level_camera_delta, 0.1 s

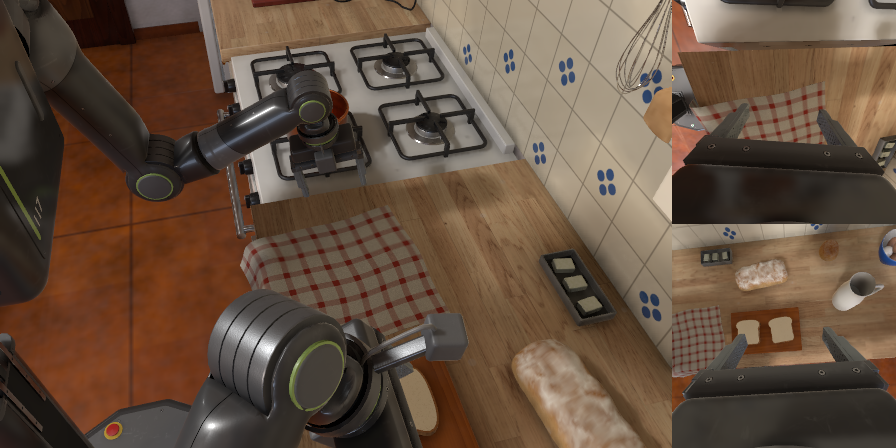R 71 491 204, 52 85 12, 23 0 -97, 110. L -7 747 781, 18 98 8, 98 -19 11, 99. Camera 1766, 0 74 67, 100 0 0

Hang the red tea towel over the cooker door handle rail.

R500500500 L516516452488492505503
